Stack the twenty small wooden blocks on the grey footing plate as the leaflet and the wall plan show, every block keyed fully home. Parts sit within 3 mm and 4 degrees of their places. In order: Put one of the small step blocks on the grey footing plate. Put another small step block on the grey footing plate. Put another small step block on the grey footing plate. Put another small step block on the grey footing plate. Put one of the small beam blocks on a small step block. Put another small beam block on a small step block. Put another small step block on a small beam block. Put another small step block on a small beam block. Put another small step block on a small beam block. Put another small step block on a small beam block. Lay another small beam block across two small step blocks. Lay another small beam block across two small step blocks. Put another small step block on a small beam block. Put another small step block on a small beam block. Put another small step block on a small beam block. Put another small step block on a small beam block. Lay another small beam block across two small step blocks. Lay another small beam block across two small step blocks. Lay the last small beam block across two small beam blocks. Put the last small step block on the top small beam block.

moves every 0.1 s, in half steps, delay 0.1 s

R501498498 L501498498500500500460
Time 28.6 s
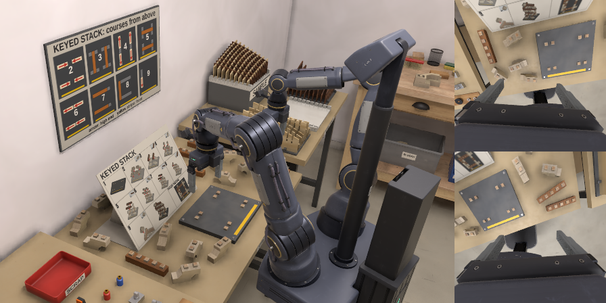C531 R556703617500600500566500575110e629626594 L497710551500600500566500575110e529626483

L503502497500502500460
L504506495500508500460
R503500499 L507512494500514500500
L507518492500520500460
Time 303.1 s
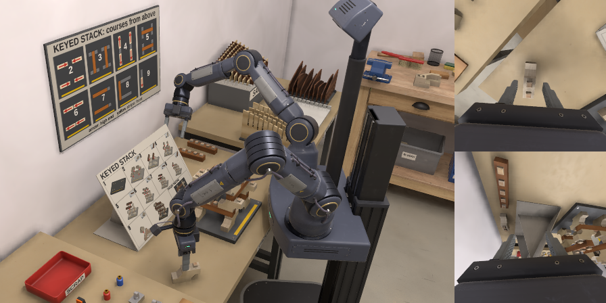C531 R458730661484577438598503480064e532649671 L484756509500600500471500596052e535641490

R430538475488530502500
R427546461488526504500
R433548452490522505500
R441548447491518505500
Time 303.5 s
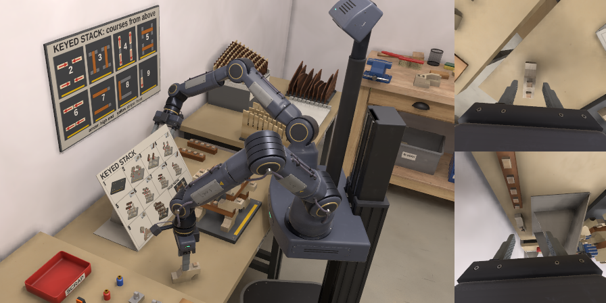C531 R443739657470570435591500458064e525658672 L484756509500600500471500596052e535641490

R450544448494514504500
R461542452497510503500
R470536460497506503500
R479528470
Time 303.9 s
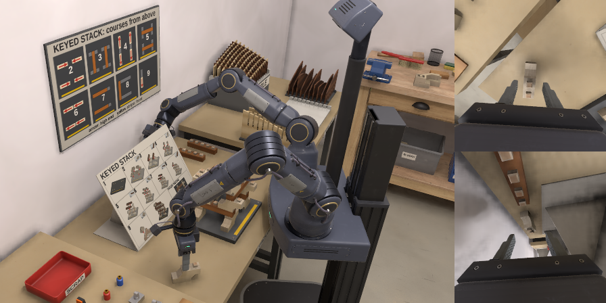C531 R432748647462566435586499449064e518667668 L484756509500600500471500596052e535641490

R488516482
R495508490
hold
hold
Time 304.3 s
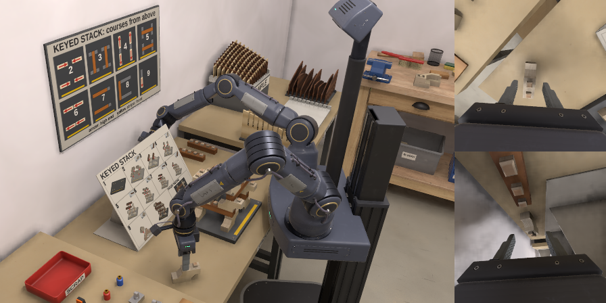C531 R428754642460565435585500447064e515672667 L484756509500600500471500596052e535641490

hold
hold
hold
R503498499
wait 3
R500502496
R498504493499500502500
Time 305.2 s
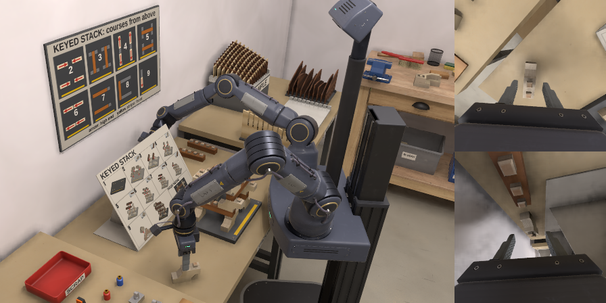C531 R428754642460565435585500447064e515672667 L484756509500600500471500596052e535641490

R498504493
R498504495497500501500
R497506492
R498508493499500502500
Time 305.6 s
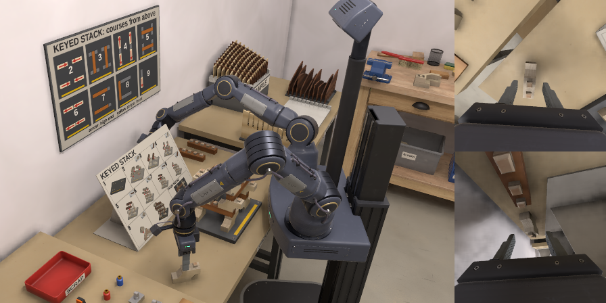C531 R427756640460564435585500447064e514673666 L484756509500600500471500596052e535641490

R497506492
R498506493
R497506490497500501500
R497506492
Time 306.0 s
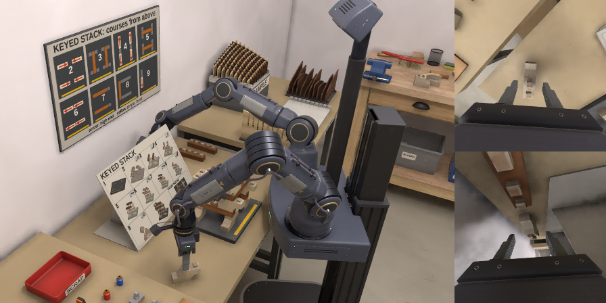C531 R426758638459563434585500447064e514675666 L484756509500600500471500596052e535641490

R497506492500500500500
R497504492
R497504492
R498506493
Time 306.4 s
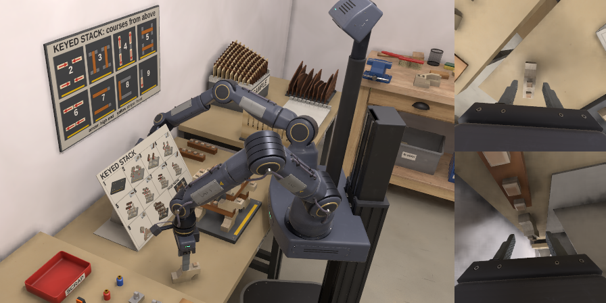C531 R425759637459563434585500448064e513677665 L484756509500600500471500596052e535641490

R498506493
R497506492
R497506492
R497504492
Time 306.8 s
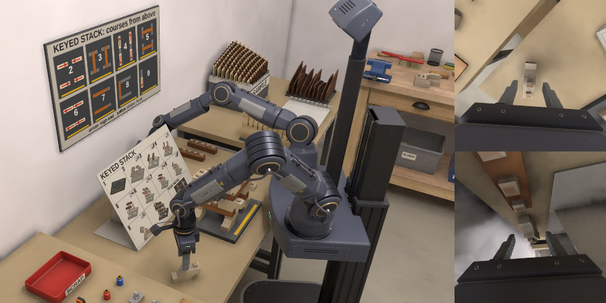C531 R424761635459563434585500448064e512679664 L484756509500600500471500596052e535641490

R498504493
R498506493
R498506493
R498506493
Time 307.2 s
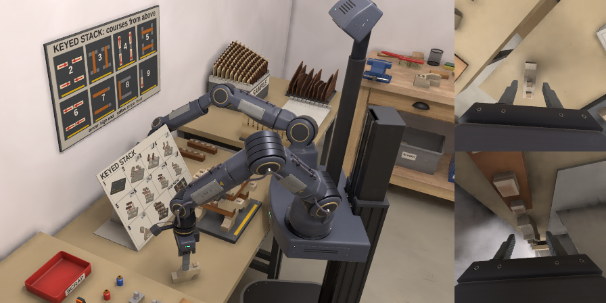C531 R423763633459563434585500447064e511681663 L484756509500600500471500596052e535641490

R497506492
R497506492
R498506493
R498506493
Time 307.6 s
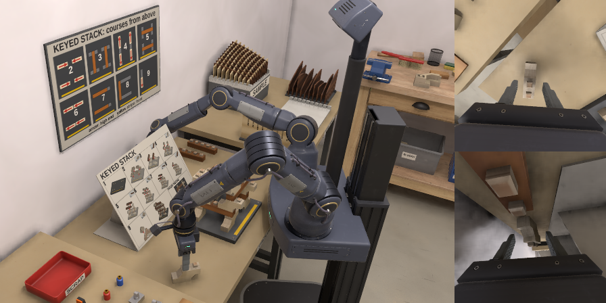C531 R422764632459563434585500448064e510682662 L484756509500600500471500596052e535641490

R498506493
R498506493
R496504494
R496504494
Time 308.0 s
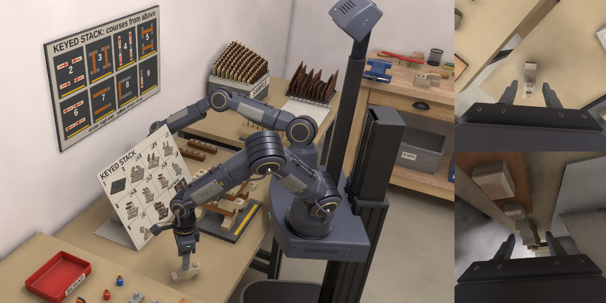C531 R421766630459563434585500448064e509684661 L484756509500600500471500596052e535641490

R498506493
R498506493
R497506492
R497506492
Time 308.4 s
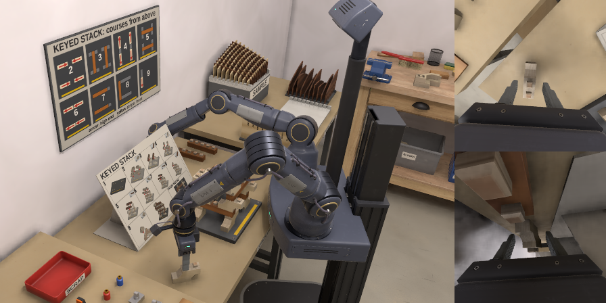C531 R420767629459563434585500448064e509686660 L484756509500600500471500596052e535641490

R497506492
R496506494
R497504492
R498502493
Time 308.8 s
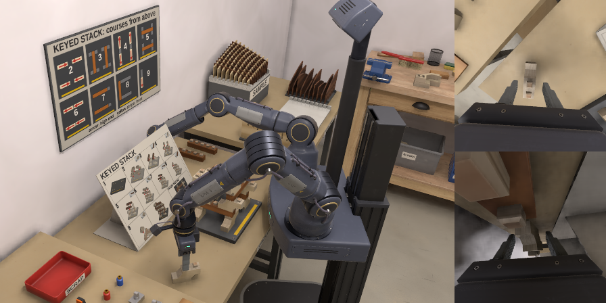C531 R418769628459563434585500447064e508689659 L484756509500600500471500596052e535641490

R500500496
R501500498
hold
hold
R502498501500500500460
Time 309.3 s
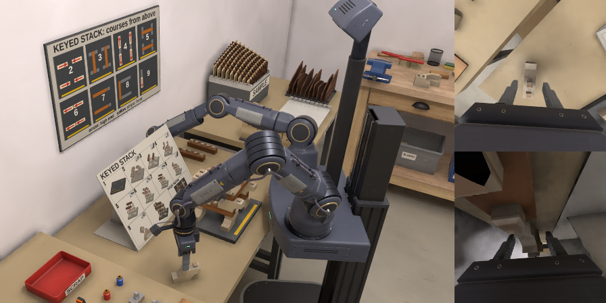C531 R418770626459563434585500447064e507690658 L484756509500600500471500596052e535641490

R502498501500500500460
R503498499500500500460
hold
R503498499499500502460
R502498501500500500460
R504498501500500500468
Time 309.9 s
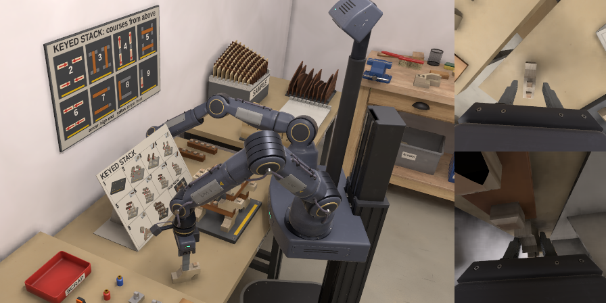C531 R418770626459563434585500448039e507690658 L484756509500600500471500596052e535641490

hold
R502498501
hold
hold
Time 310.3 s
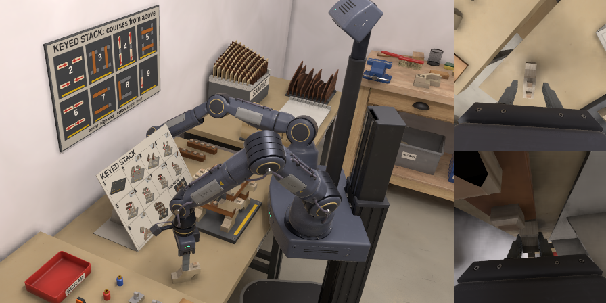C531 R418770626459563434585500448029e507690658 L484756509500600500471500596052e535641490

R506490507
R513480516
R519464529
R524454542
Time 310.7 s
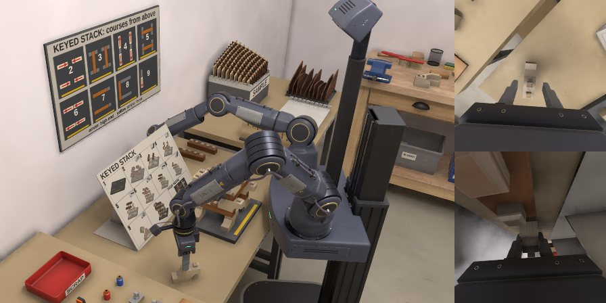C531 R419768628459563434585500447029e508687659 L484756509500600500471500596052e535641490

R531446551
R539442559
R541444559
R542448562
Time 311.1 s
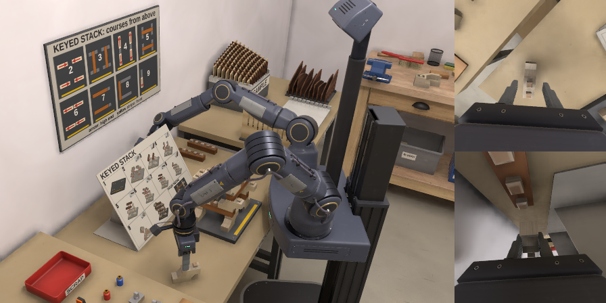C531 R424759637459563434585500447029e514676666 L484756509500600500471500596052e535641490

R543452564
R546452568
R545452571
R546452570
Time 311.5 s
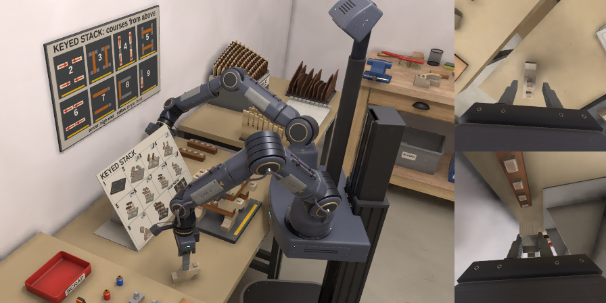C531 R435746653459563434585500447029e522666673 L484756509500600500471500596052e535641490

R549454560
R559452553500498500500
R569454532500496500500
R579456507500496500500
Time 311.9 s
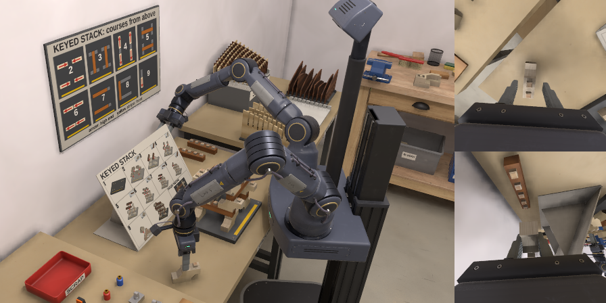C531 R446736667459563434585500448029e531658679 L484756509500600500471500596052e535641490

R584460484500494500500
R584464467500492500500
R582468457500492500500
R579470454498494499500
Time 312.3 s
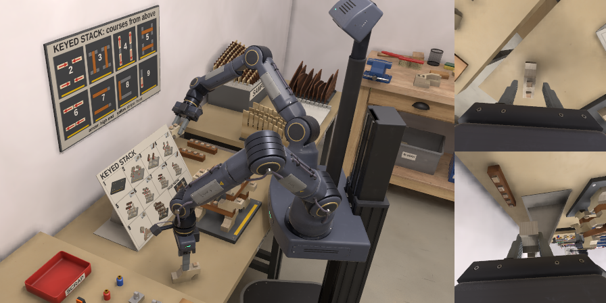C531 R463728665461563432587501451029e543644678 L484756509500600500471500596052e535641490

R579468452498494499500
R577468451500492500500
R573474441
R565480433498494499500
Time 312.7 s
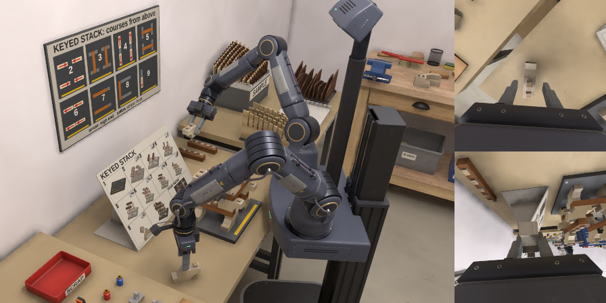C531 R478722656464562431589501454029e556633674 L484756509500600500471500596052e535641490

R554486424
R542490420
R536494415
R531498411
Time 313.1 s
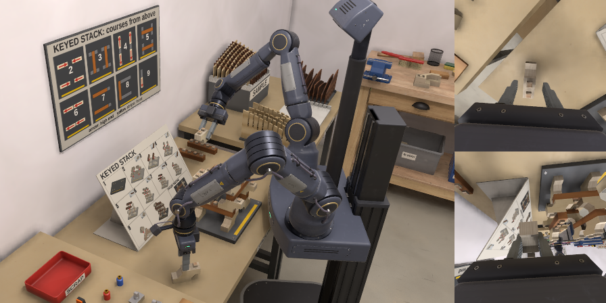C531 R492718639466562429590500457029e565626668 L484756509500600500471500596052e535641490

R527498410
R529498410
R527502416
R523508425
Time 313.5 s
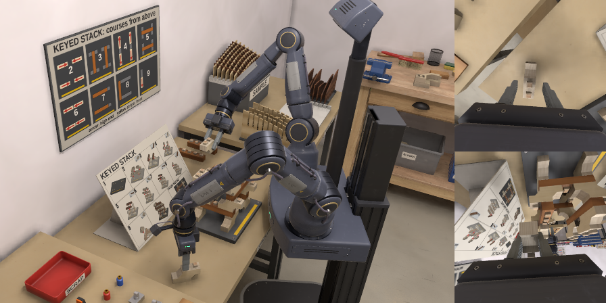C531 R498718619466562429590500457029e569623664 L484756509500600500471500596052e535641490

R518520443
R515528461
R509524478500500500500
R507518488
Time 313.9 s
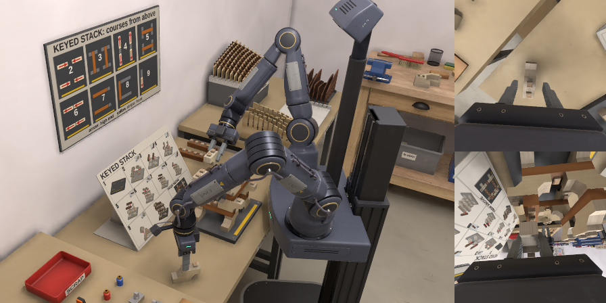C531 R502722606466562429590500457029e566623664 L484756509500600500471500596052e535641490

R504508495
hold
hold
hold
R504502501
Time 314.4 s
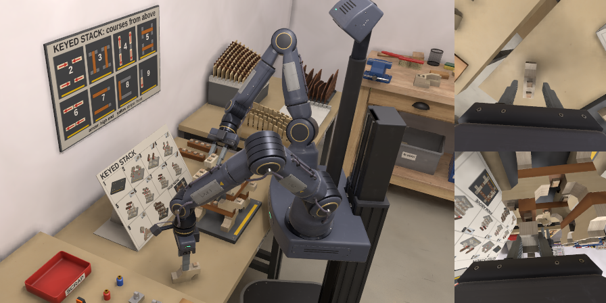C531 R502725604466562429590500457029e563624665 L484756509500600500471500596052e535641490

R505506504500498500500
R505508504
R504506501
R503504499
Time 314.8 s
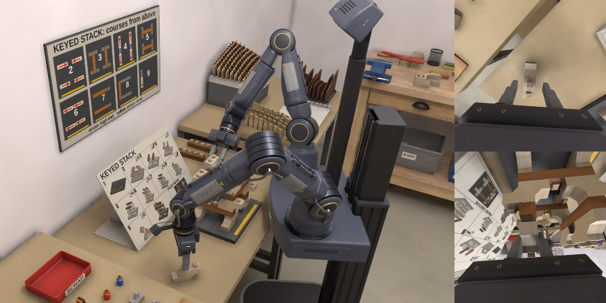C531 R503726605467562429591500458029e562625665 L484756509500600500471500596052e535641490

R502504501
R502504501
R502504501
R503504499
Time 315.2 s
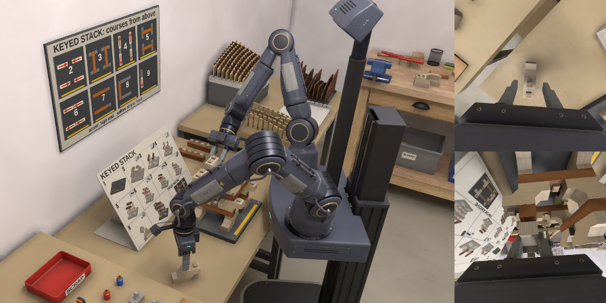C531 R503727605467562429591500458029e561626666 L484756509500600500471500596052e535641490

R503504499
R502504501
R502506501
R502504501
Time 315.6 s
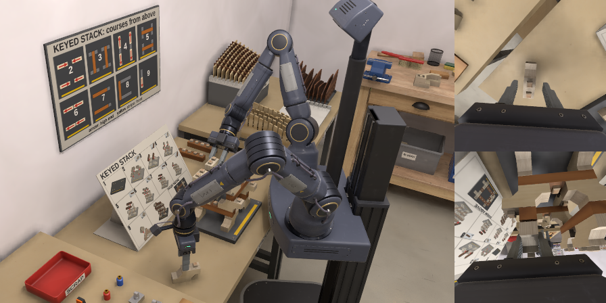C531 R503729605467562429591500458029e560626666 L484756509500600500471500596052e535641490

R502502501
R502504501
R503504499
R502498501
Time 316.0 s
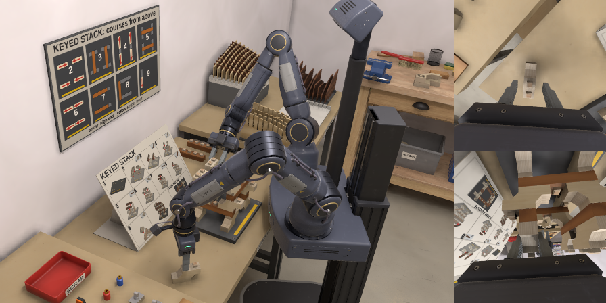C531 R503729605467562429591500458029e559627667 L484756509500600500471500596052e535641490

hold
hold
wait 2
R503500499
hold
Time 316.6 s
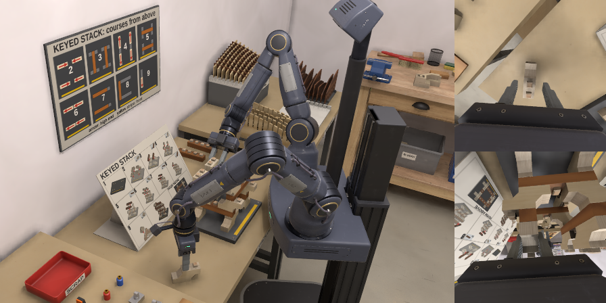C531 R503729605467562429591500458029e559627667 L484756509500600500471500596052e535641490

R502502501
hold
hold
R502498501
hold
